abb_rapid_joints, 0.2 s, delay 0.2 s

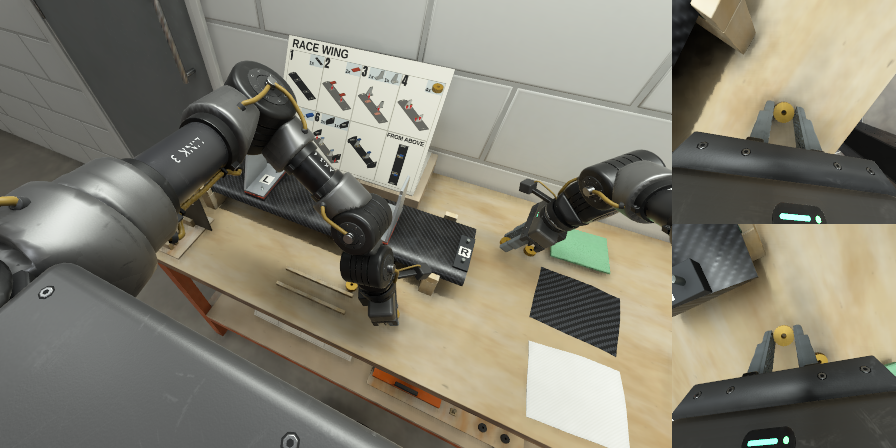R joints 83 8 -120 39 -47 31 -127, 688 -145 57, 5 34 -94, 99 -14 0, 27. L joints 83 14 -126 111 -36 -26 -72, 417 43 18, 13 -31 -94, -93 -37 0, 28. Torso joints 811. Base. Head 26 52. Camera 118 33 680, 55 27 -79, 44 -90 0
T_ROB_R: MoveAbsJ [82.5,8.3,-120.0,39.5,-46.5,31.5,-127.2], vmax, fine, tool0;
T_ROB_R: g_MoveTo 27.0;
T_ROB_L: MoveAbsJ [83.4,13.5,-126.1,110.7,-36.4,-26.0,-72.3], vmax, fine, tool0;
T_ROB_L: g_MoveTo 28.1;
Set_torso [811.2];
Set_base [0.0,0.0,0.0];
Set_head [26.1,52.0];

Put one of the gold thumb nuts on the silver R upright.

T_ROB_R: MoveAbsJ [82.6,8.4,-120.0,39.7,-46.5,31.4,-127.2], vmax, fine, tool0;
T_ROB_R: g_MoveTo 0.0;
T_ROB_L: MoveAbsJ [84.8,13.7,-125.5,112.1,-37.5,-25.7,-70.9], vmax, fine, tool0;
T_ROB_L: g_MoveTo 0.1;
Set_base [0.2,0.0,0.0];
Set_head [26.0,52.0];
